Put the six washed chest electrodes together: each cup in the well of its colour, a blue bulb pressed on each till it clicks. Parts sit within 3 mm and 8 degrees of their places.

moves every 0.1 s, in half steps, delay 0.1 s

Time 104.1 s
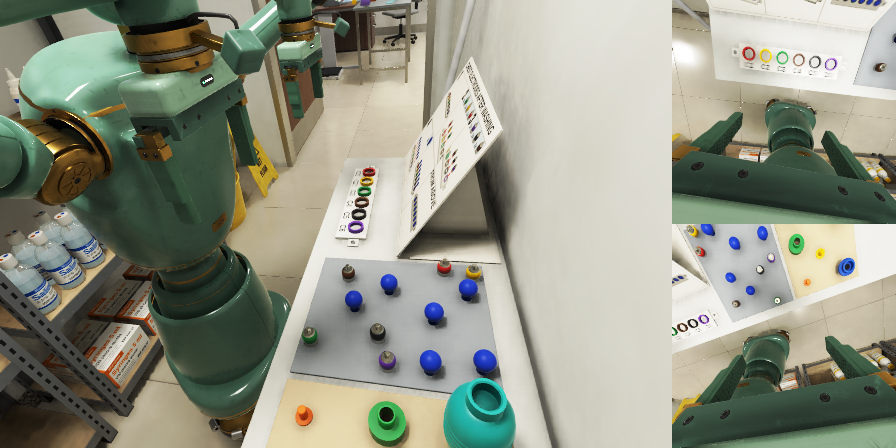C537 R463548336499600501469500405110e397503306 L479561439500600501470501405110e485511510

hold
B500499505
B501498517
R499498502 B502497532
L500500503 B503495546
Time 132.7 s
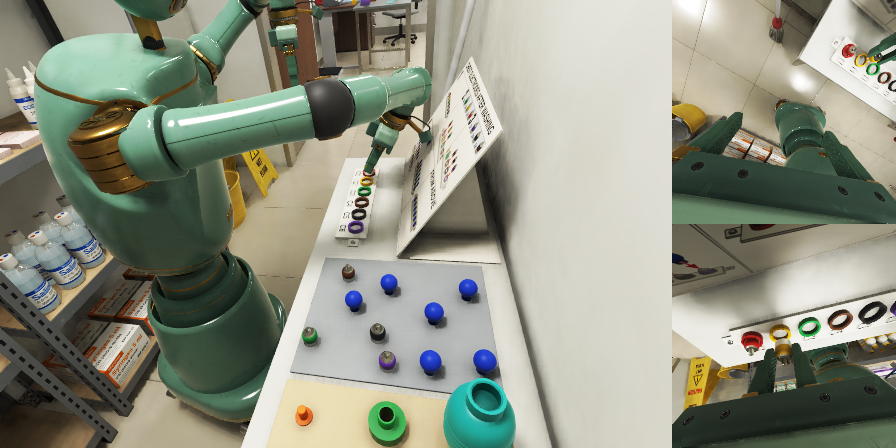C537 R507609449455589509480500402023e490546386 L465561495500600500511501401110e431519557

R496506502
R497498500500500500500
hold
hold
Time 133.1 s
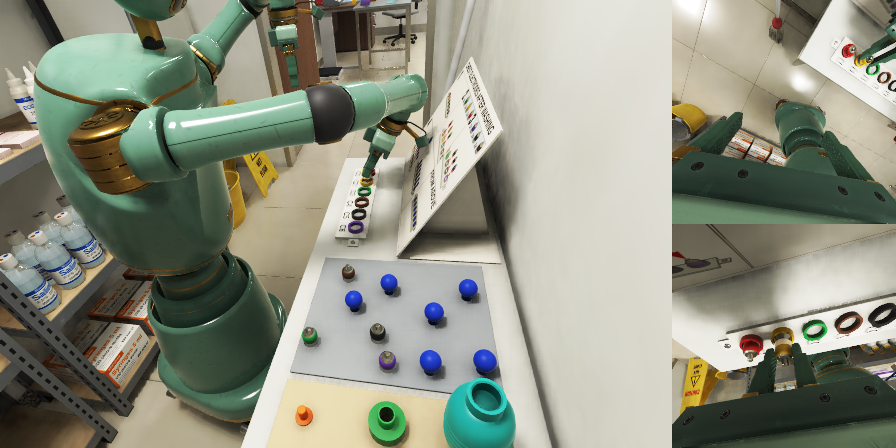C537 R506612450455589509480500402023e490547386 L465561495500600500511500401110e431519557

R498504499
R498508499
R498510499
R498510499
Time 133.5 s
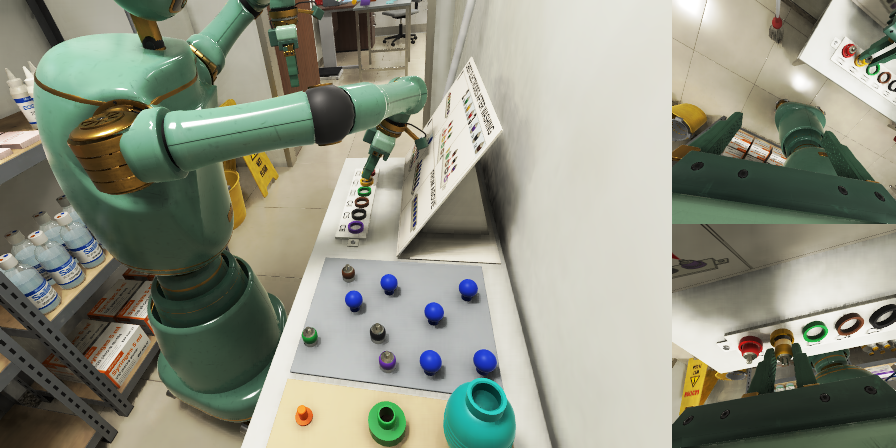C537 R506613449455589509480500402023e490548386 L465561495500600500511500401110e431519557

R500510500
R500510500
R498510499
R498510499
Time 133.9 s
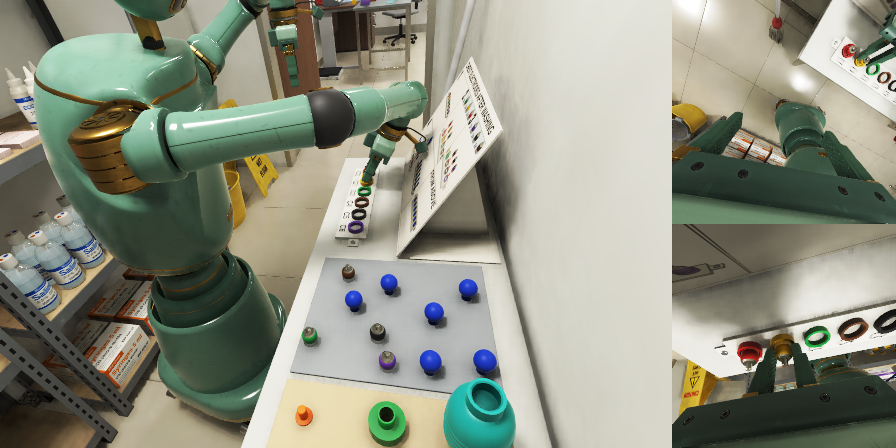C537 R505616449455589509480500402023e490549387 L465561495500600500511500401110e431519557

R500506500
R500498500
hold
hold
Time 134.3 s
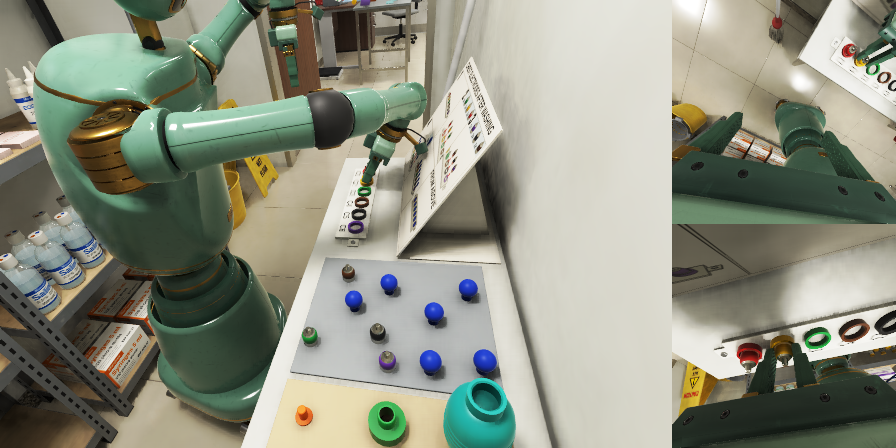C537 R506616449455589509480500402023e490550387 L465561495500600500511500401110e431519557

hold
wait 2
R498500499500498500515
R498498499500498500512
R498498499500500500500
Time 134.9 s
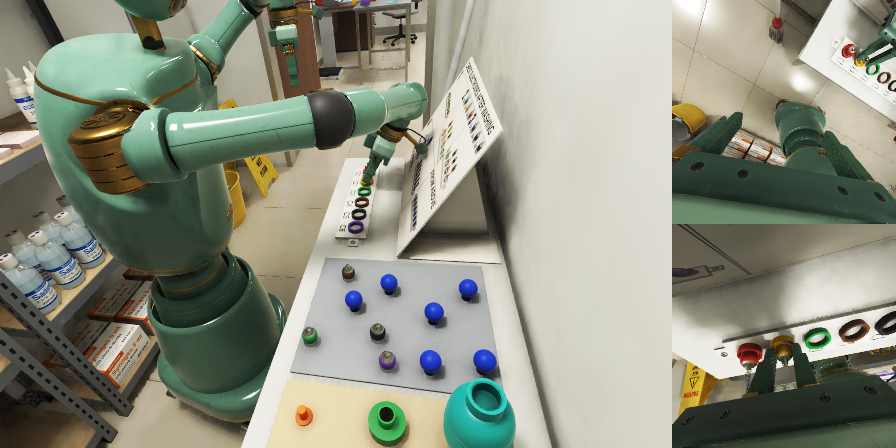C537 R506616449455589509481500402024e490550387 L465561495500600500511500401110e431519557

hold
R503494500
R511474498
R519456491
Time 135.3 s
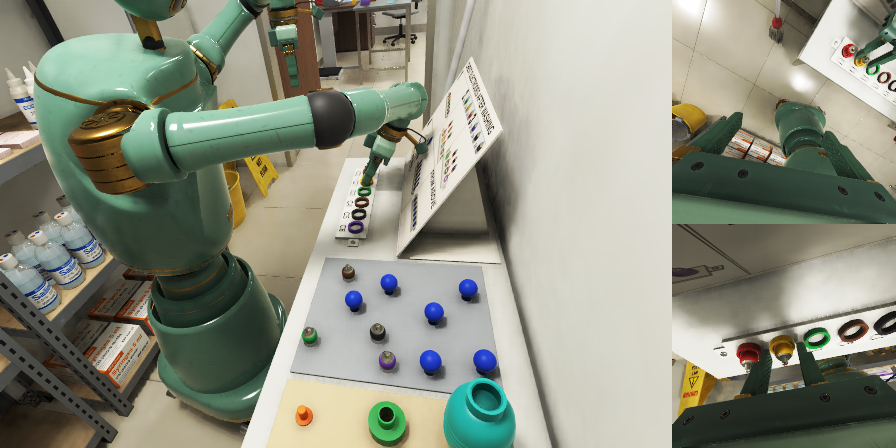C537 R506616449455589509481500402035e490549387 L465561495500600500511500401110e431519557

R515452476
R506458457
R492472435498502496500
R482486416499502492505
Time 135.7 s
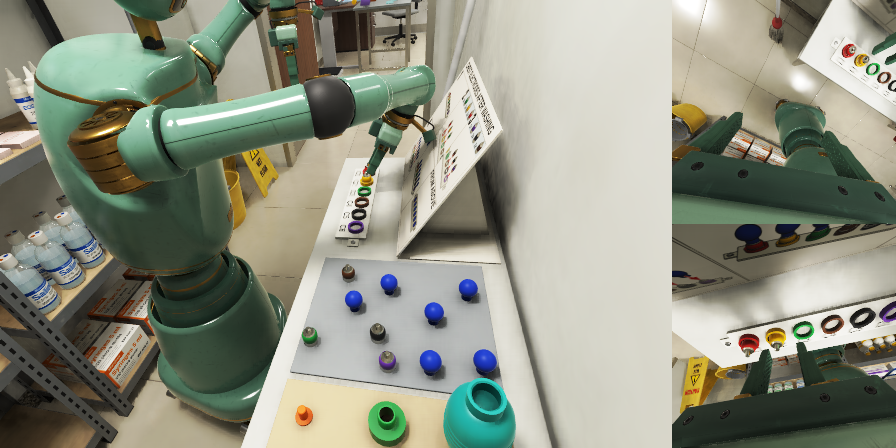C537 R509606444455589509481500402035e490543382 L465561495500600500511500401110e431519557

R474492405499502492500
R470496402497502490497
R468500401497502490500
R466500399498502489500
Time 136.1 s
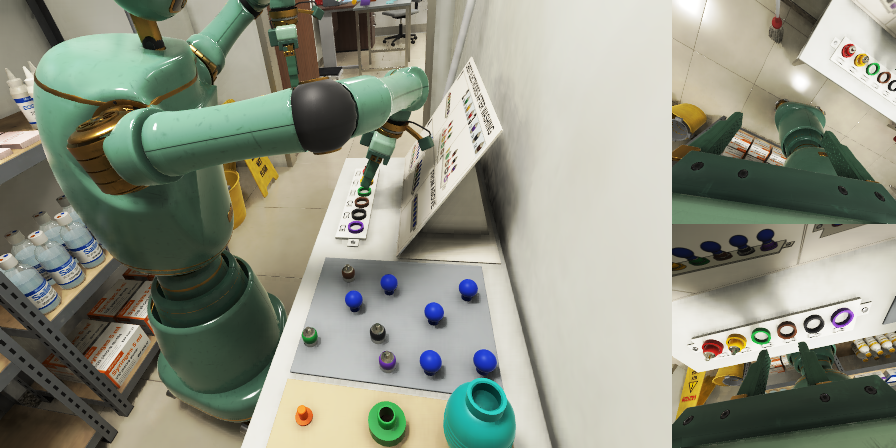C537 R504604424462592508479500402037e490538358 L465561495500600500511500401110e431519557

R469498399497502488500
R469498399495502487500
R469500399494502488500
R469500399495502489504
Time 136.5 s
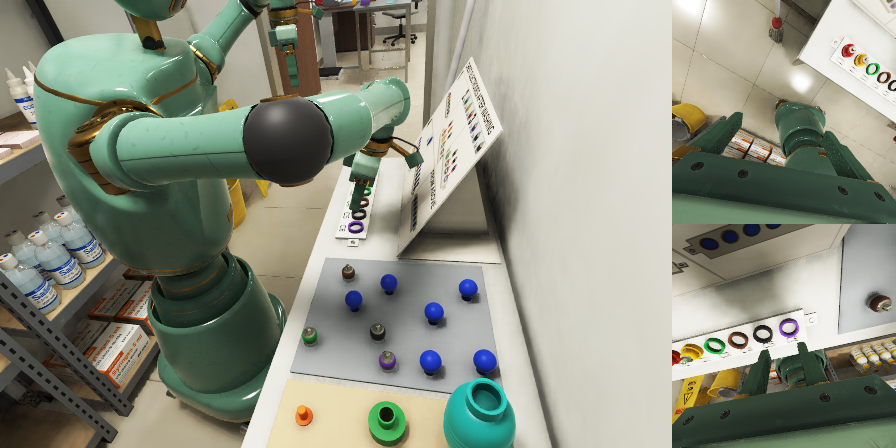C537 R497604402472596507477501403037e481535335 L465561495500600500511500401110e431519557

R469500399495502487500
R469498399495504487500
R469498399495504487500
R469498399495502487500
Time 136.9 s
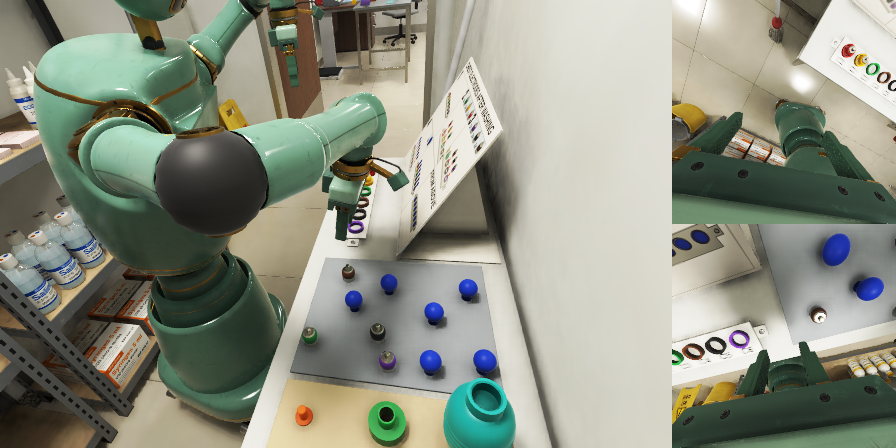C537 R490604380482598505474501403041e466535315 L465561495500600500511500401110e431519557

R469498399494502488500
R467500398495502489500
R467500398495502489503
R468500401494502491500
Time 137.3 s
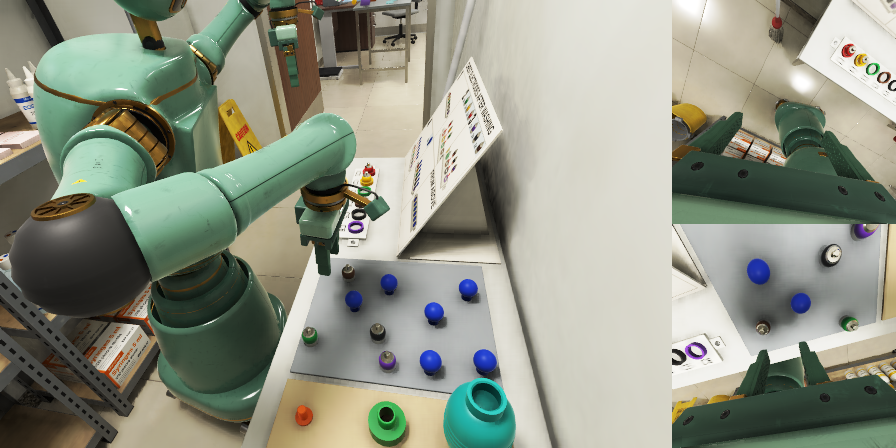C537 R484603358492600503473501404041e444540299 L465561495500600500511500401110e431519557

R469504409495502494494
R476510421496502495500
R482518443495502497500
R487520463
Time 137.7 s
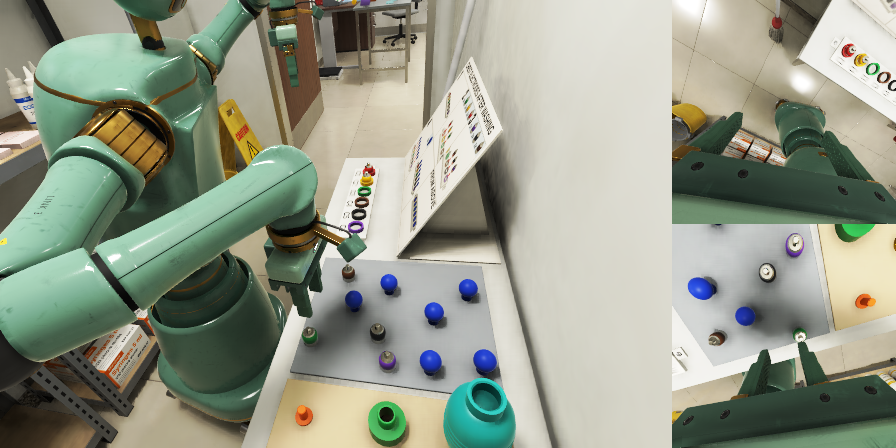C537 R477604339499600502471501404039e421552293 L465561495500600500511500401110e431519557

R493512483498500499500
hold
hold
R503516500
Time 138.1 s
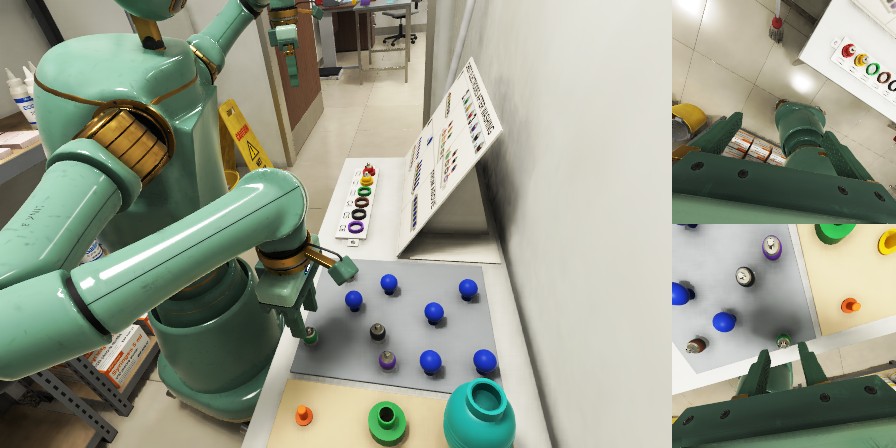C537 R476607334500600501471501404039e416555293 L465561495500600500511500401110e431519557

R503534500
R501542498
R500538500
R500526500
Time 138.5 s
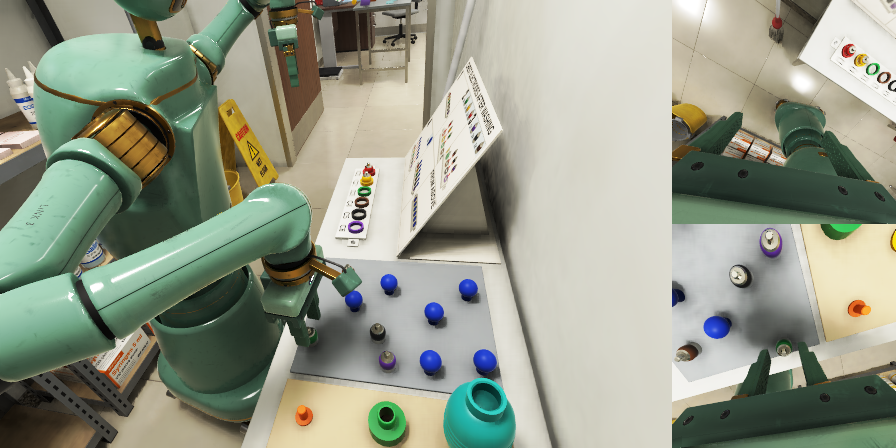C537 R476613334500600500471500404039e417554293 L465561495500600500511500401110e431519557

R500514500
R500506500
hold
hold
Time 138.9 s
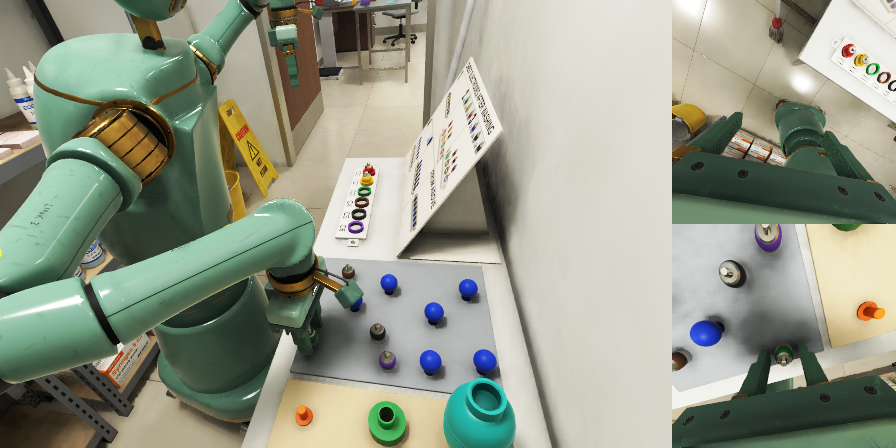C537 R476618334500600500471500404039e417554293 L465561495500600500511500401110e431519557

R499498502500500500475
hold
hold
hold
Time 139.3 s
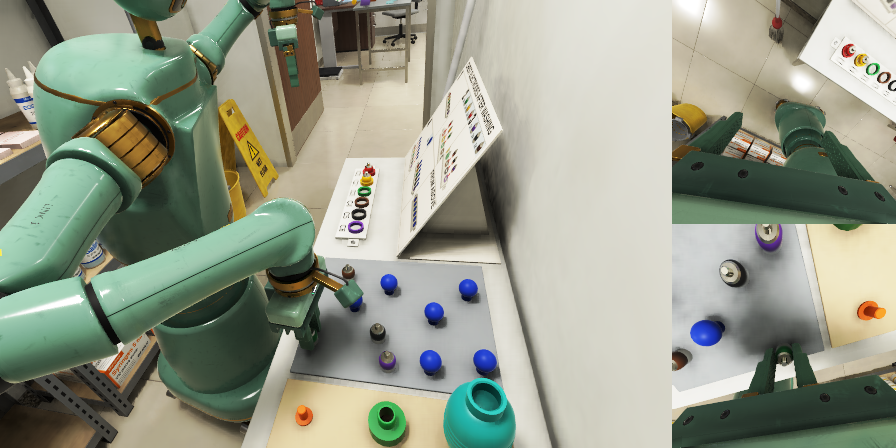C537 R476618334500600500471500404023e417554293 L465561495500600500511500401110e431519557

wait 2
R499476502
R501450506
R504442522
R510444541
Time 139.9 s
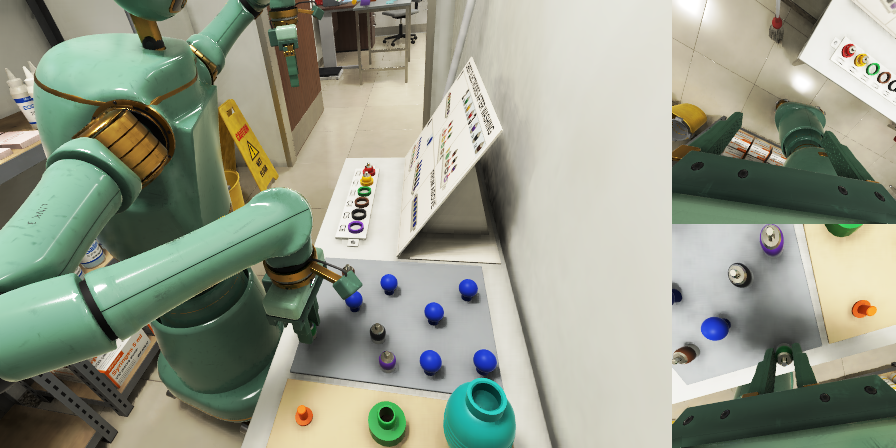C537 R476612334500600500471500404023e417554293 L465561495500600500511501401110e431519557

R516460563
R522478582500498500500
R524492596500496500500
R527498603
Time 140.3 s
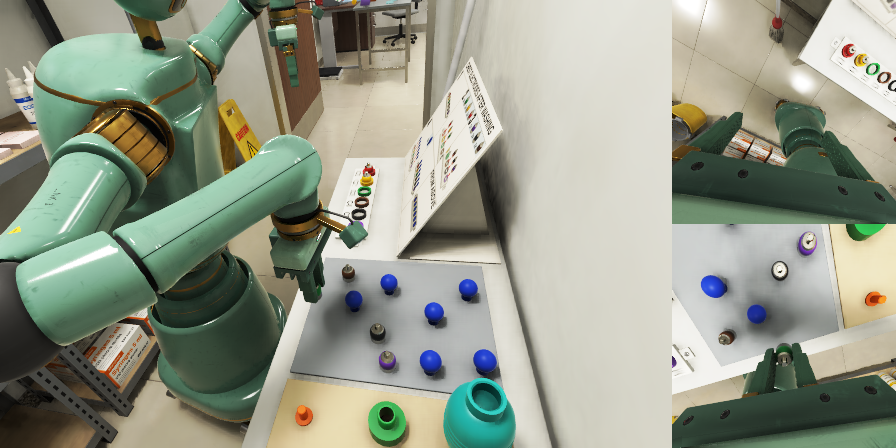C537 R480604348500600499471499404023e431547295 L465561495500600501511501401110e431519557

R527500606503496500500
R525500606
R526500605503498500500e598472573
R527500606503496500500
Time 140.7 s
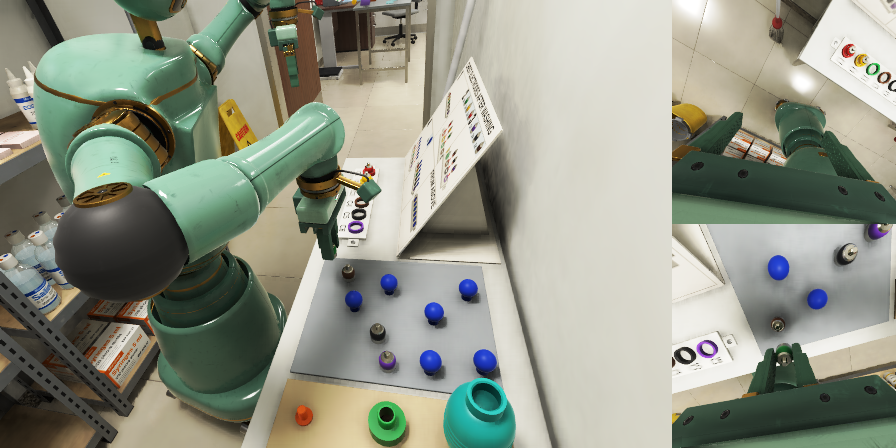C537 R486603370499600499474499404023e456539306 L465561495500600501511501401110e431519557

R527498606501496498500
R526500605501496498500
R527500606
R527500606503496500500
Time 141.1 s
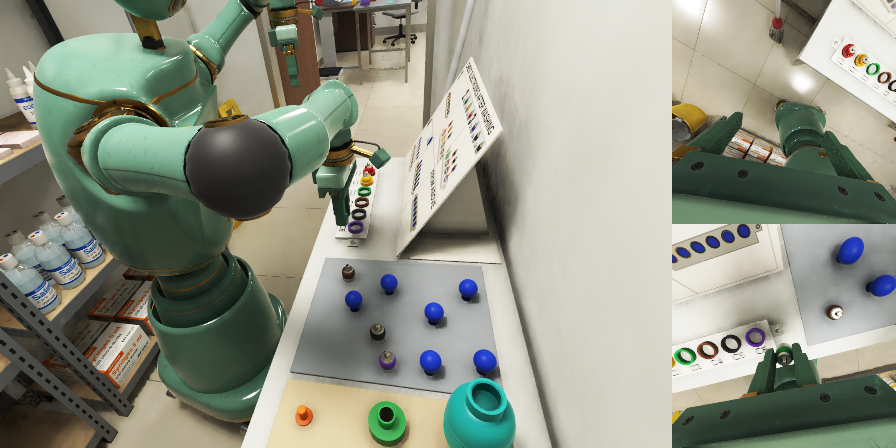C537 R492603393499600499477498403023e475535325 L465561495500600501511501401110e431519557

R526500605
R526500605502498497500
R527502606502496497500
R527506600
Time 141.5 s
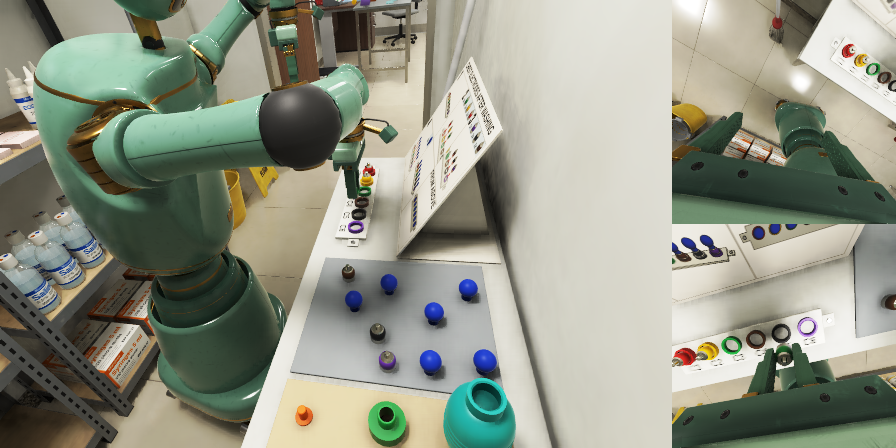C537 R498604417499600499479499402023e487535347 L465561495500600501511501401110e431518557

R523516585
R518530564501498498500
R512538538
R506538516
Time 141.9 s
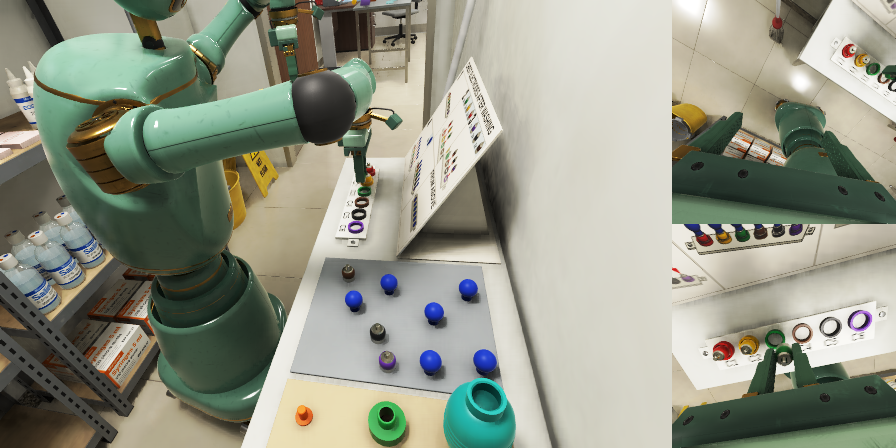C537 R503607435499600499481499402023e491538366 L465561495500600501511501401110e431519557

R502524504
hold
hold
hold
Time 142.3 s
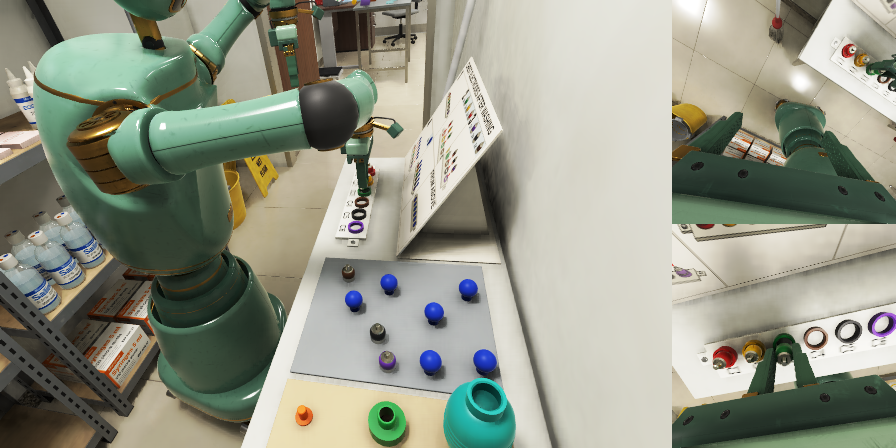C537 R503613438500600500481500402023e491541368 L465561495500600500511501401110e431519557

R501502498
R502506497
R502508497
R501510498
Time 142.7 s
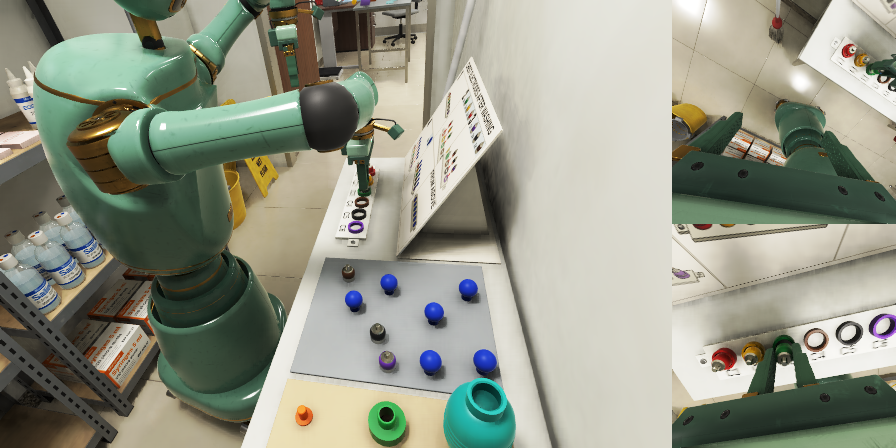C537 R504614437500600500481500402023e491542368 L465561495500600500511500401110e431519557

R500510500
R500510500
R500510500
R498510499
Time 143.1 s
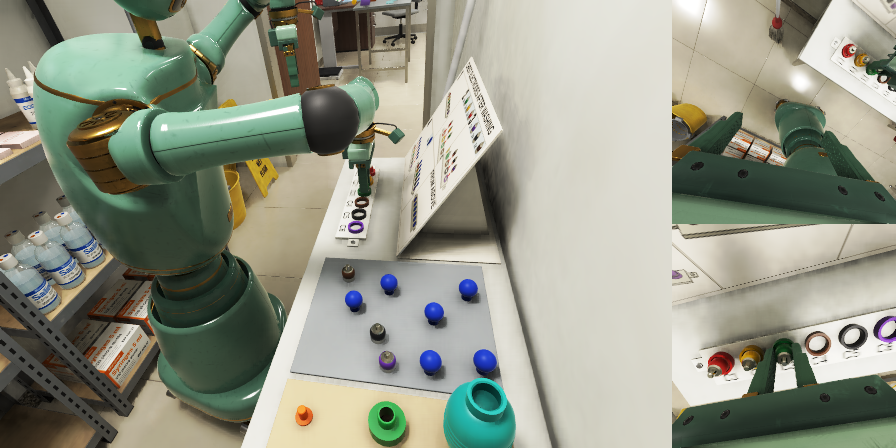C537 R504616437500600500481500402023e491543368 L465561495500600500511500401110e431519557

R498508499
R500506500
R500498500
hold
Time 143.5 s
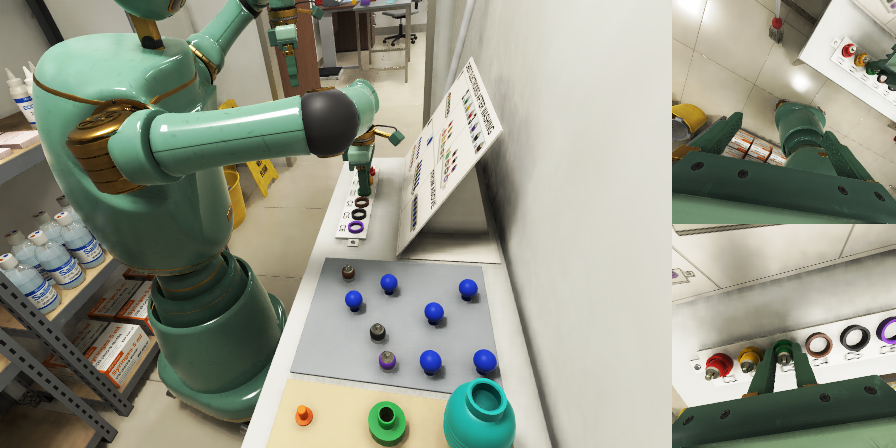C537 R504617437500600500481500402023e491544368 L465561495500600500511500401110e431519557

hold
hold
hold
hold
R498500499500500500515
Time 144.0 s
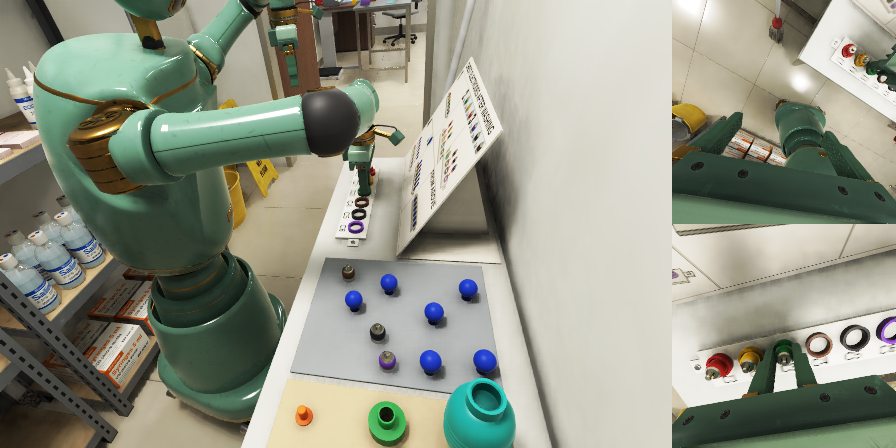C537 R504617437500600500481500402023e491544369 L465561495500600500511500401110e431519557

R498500499500500500512
hold
hold
R498492499
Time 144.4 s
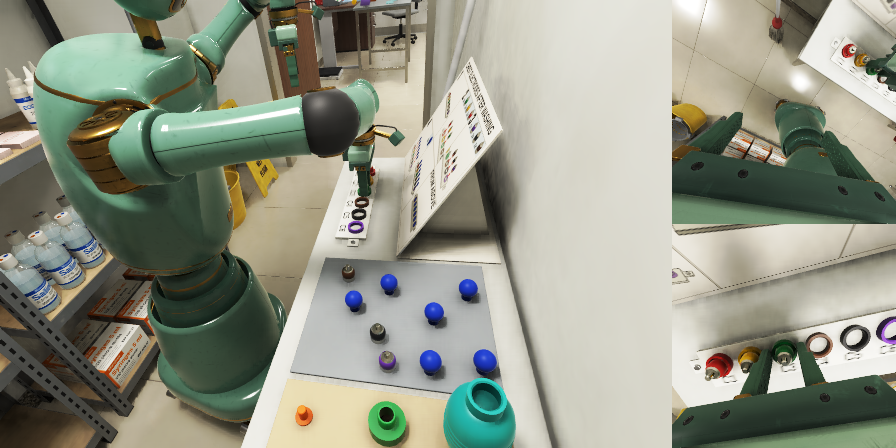C537 R504617437500600500481500402035e491544368 L465561495500600500511500401110e431519557

R498472499
R498452496
R496448482
R493454465500500500504
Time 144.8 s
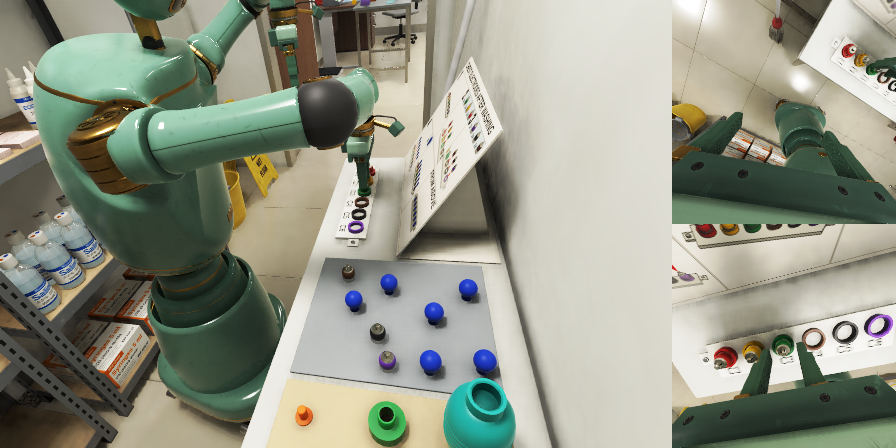C537 R504610436500600500481500402035e491540368 L465561495500600500511500401110e431519557

R490466441
R487480419
R484490405
R483496400
